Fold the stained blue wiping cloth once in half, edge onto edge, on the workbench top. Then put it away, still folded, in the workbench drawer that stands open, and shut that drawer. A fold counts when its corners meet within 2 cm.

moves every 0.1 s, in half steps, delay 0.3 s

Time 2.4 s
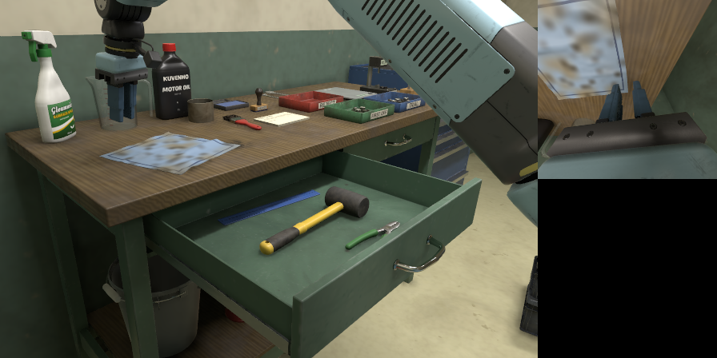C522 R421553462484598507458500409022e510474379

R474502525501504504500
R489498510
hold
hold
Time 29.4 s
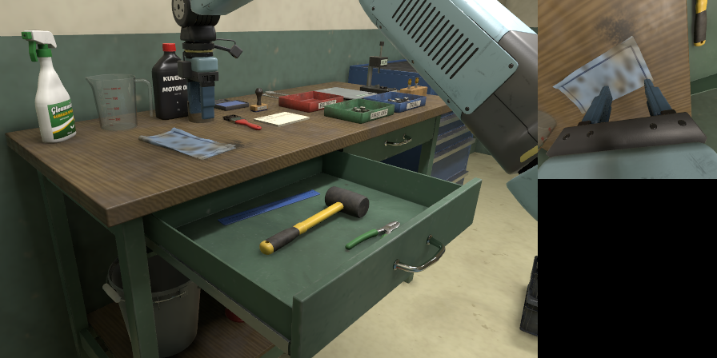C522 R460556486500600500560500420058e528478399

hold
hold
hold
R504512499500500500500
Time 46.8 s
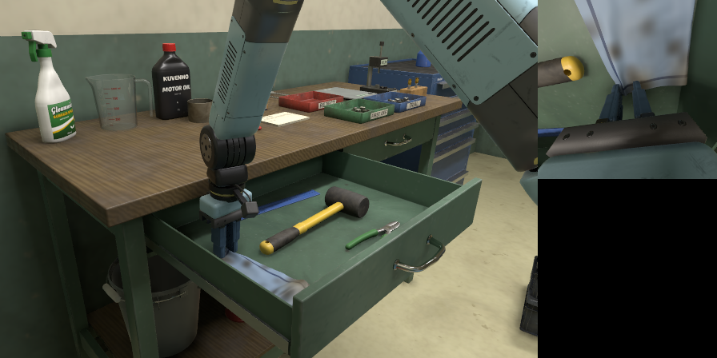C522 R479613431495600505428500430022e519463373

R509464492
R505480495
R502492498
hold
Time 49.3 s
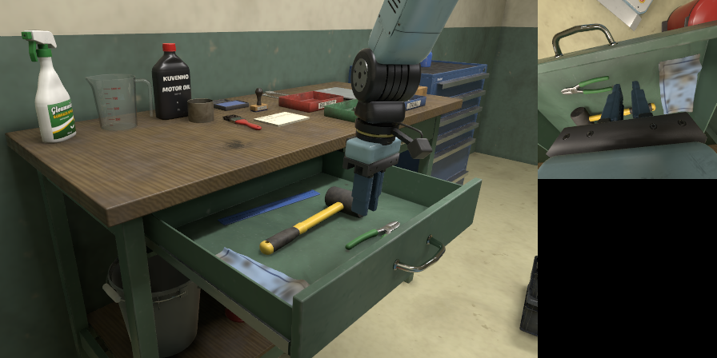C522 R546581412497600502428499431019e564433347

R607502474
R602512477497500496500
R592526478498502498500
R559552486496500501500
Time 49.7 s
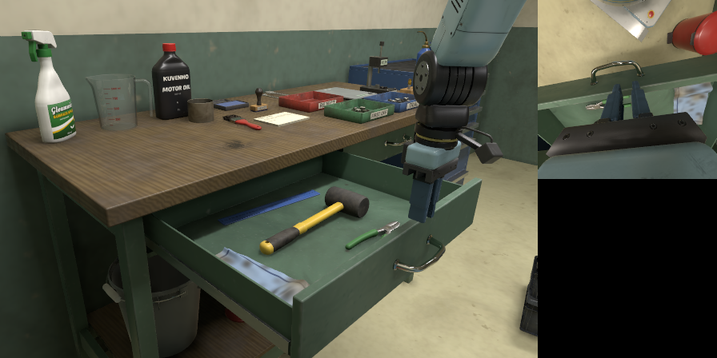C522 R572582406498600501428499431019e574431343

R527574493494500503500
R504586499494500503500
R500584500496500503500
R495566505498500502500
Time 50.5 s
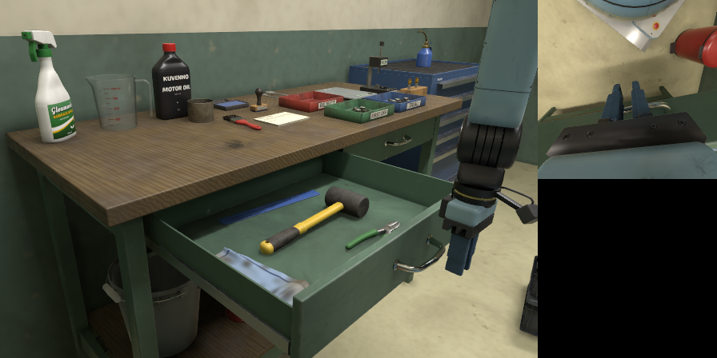C522 R584606403496600496428494431019e576441371

R467498536508500499500
R452500553509500505500
R438500567512500510500
R430500577514500514500
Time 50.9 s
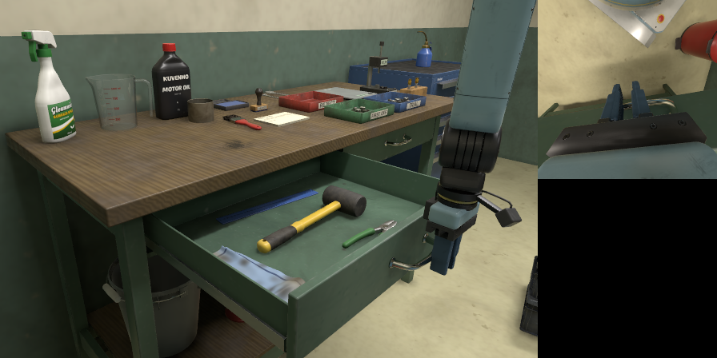C522 R579608409498600500428498431019e573443375

R428500577517500517500
R429500575519500519500
R431502572519500519500
R431500572522500521500
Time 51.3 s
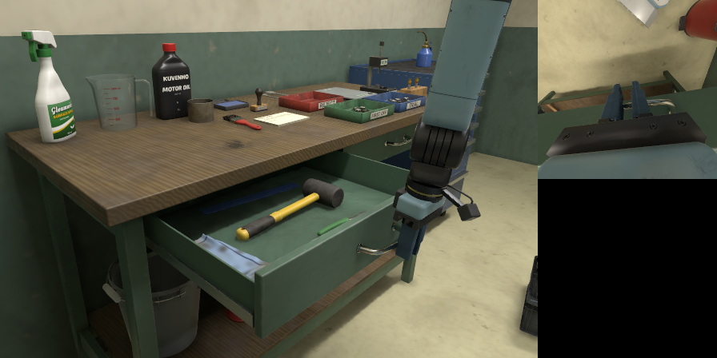C522 R566608423491599509428500431019e573445378

R433500572522500521500
R433498574522500521500
R428500577522500523500
R426500579524500524500e622596573
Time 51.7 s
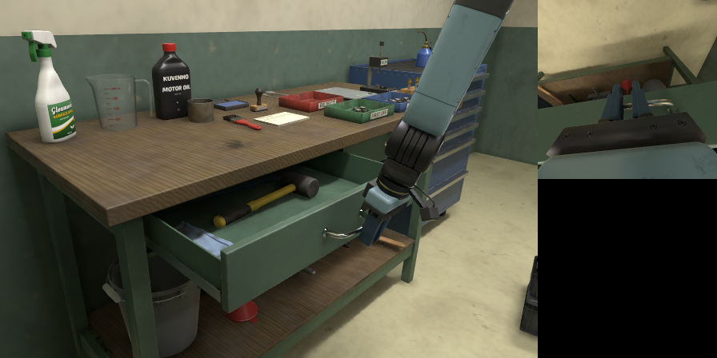C522 R550609440476594525428500431019e593453390

R426498579527500526500e618610573
R428496577527500526500e599616571
R427496575525500526500e580620566
R435496570520500521500e552606556
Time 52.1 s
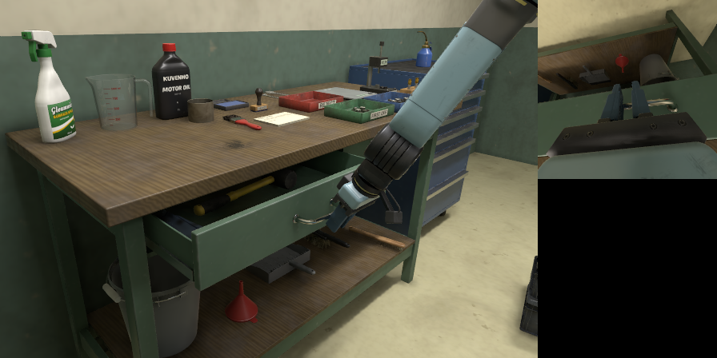C522 R536610454464585538428500431019e609465401

R445496558514500514500e521578543
R453498548512500510500e502558534
R455498546510500509500e495550531
R459498543508500509500e492544528
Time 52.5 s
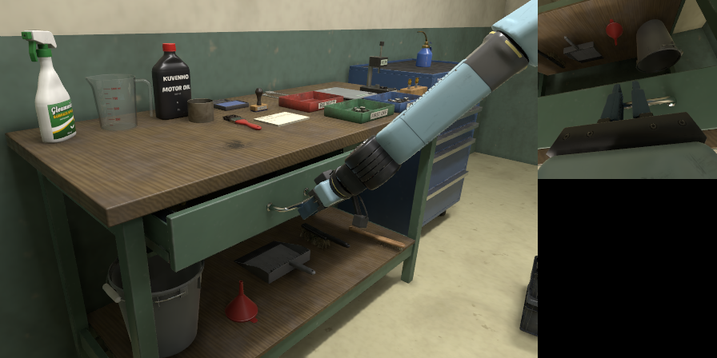C522 R520610471451570551428500431019e626491416

R464498539507500507500e491536522
R478498524e494524515
Re499512506
hold
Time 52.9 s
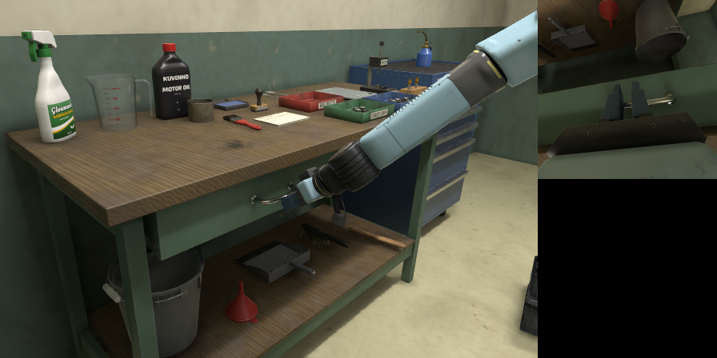C522 R512610480447564556428500431019e624500422

R500498500
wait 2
R496498503
R493496507
R491496510
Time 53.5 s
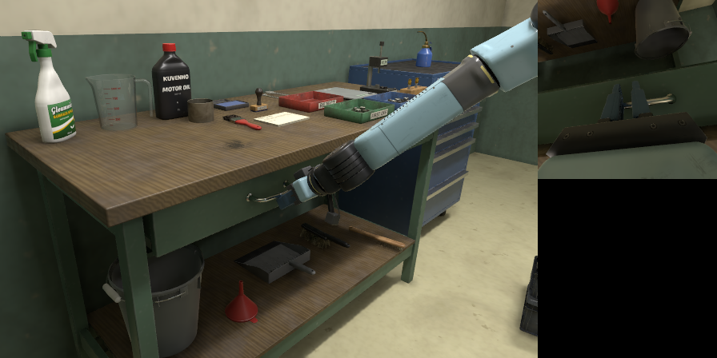C522 R510610481446563556428500431019e624502422

R491496510500500502500
R491496508
R493496509
R493498509
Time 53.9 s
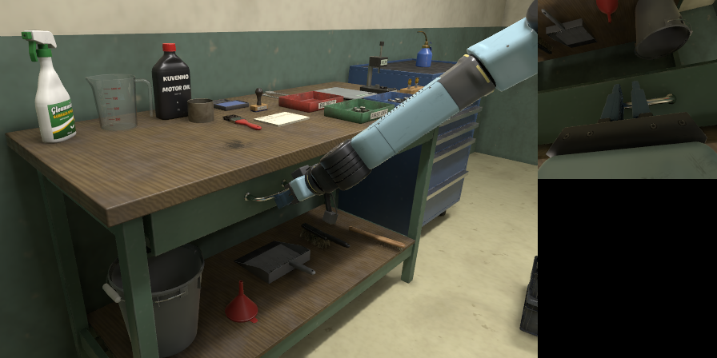C522 R509610483446563556428500431019e622502423

R493498509
R491498508
R500498500
hold
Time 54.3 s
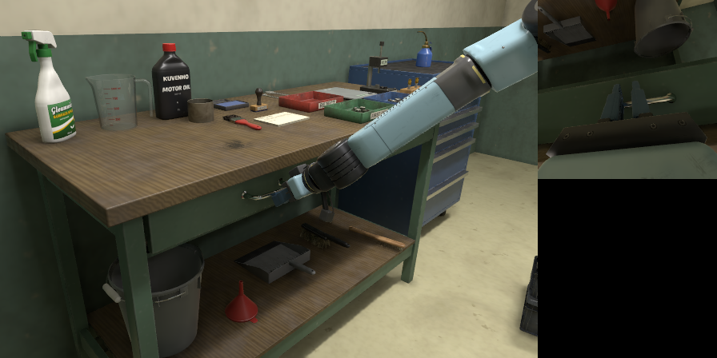C522 R507610484446563556428499431019e620502424

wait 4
R502496498500500500540
R509492490500500500540
R517484481500500500540
R531476468500500500540
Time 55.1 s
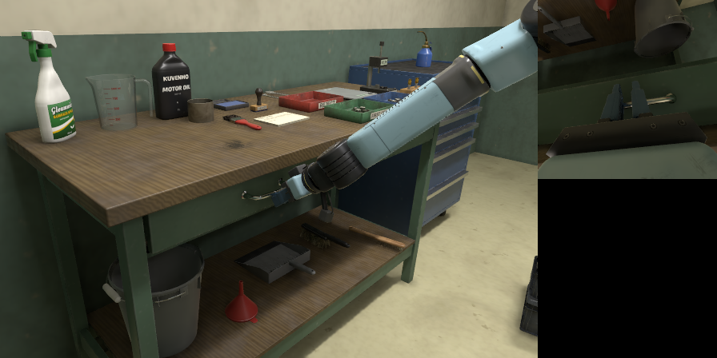C522 R507610485446563556428499431019e620502424

R542470459500500500540
R545466454
R543466454e544468462
R534474464e535476470
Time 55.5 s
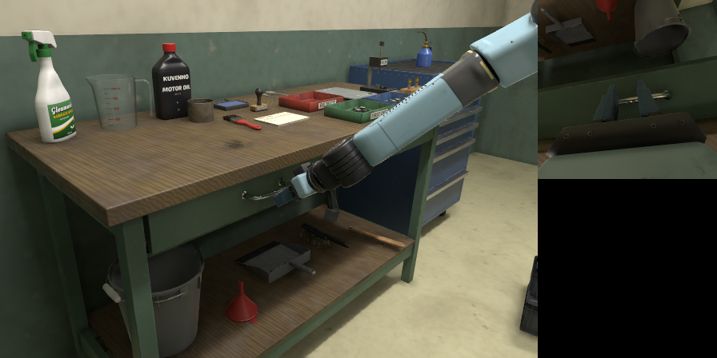C522 R511607481446563556428499431039e624499421

R524480476e523484478
R512490488e510492488
Re504498497
R500498500
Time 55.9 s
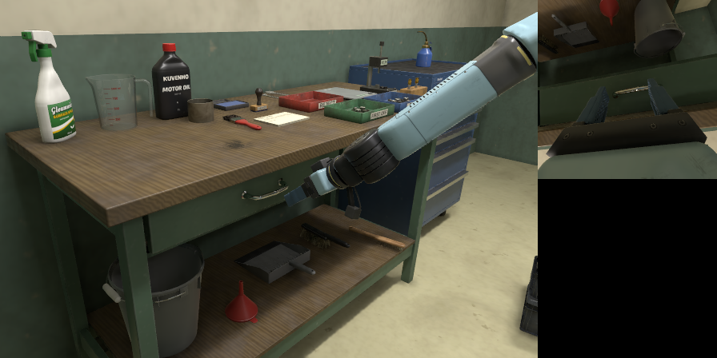C522 R520601472446563556428499431070e632492413

hold
hold
hold
hold
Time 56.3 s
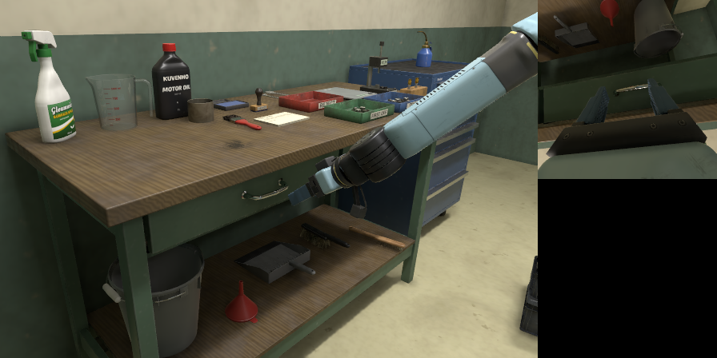C522 R521600470446563556428499431070e634491412

hold
hold
hold
hold
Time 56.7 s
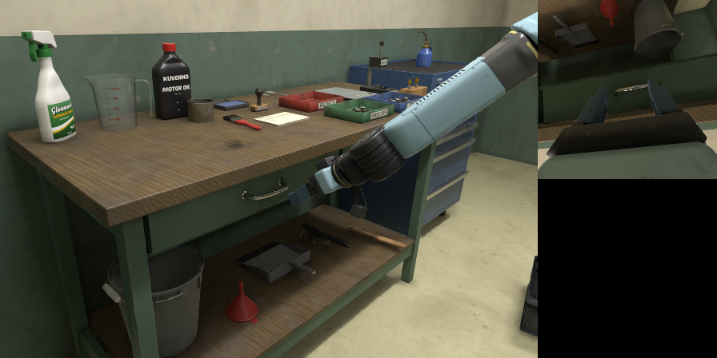C522 R521600470446563556428499431070e634491412

hold
hold
hold
hold
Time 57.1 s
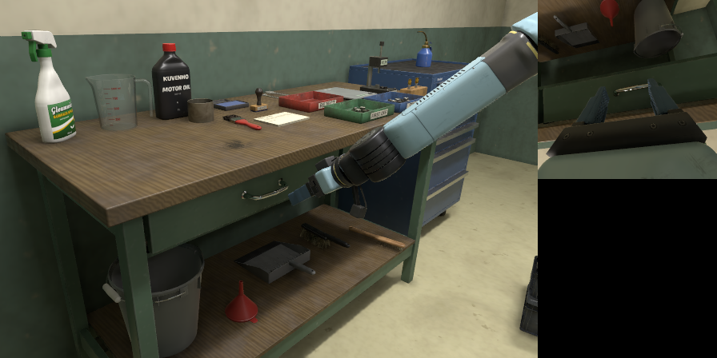C522 R521600470446563556428499431070e634491412

done
